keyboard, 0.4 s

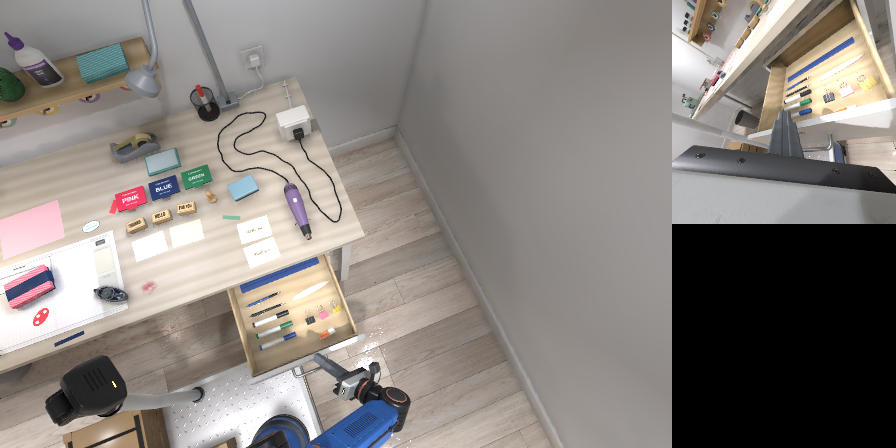R -57 1290 35, -75 44 49, 60 77 23, 0. Camera 1471, 0 94 35, 100 0 0

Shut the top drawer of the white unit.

> d8 f62 s23 k2 q3 j3
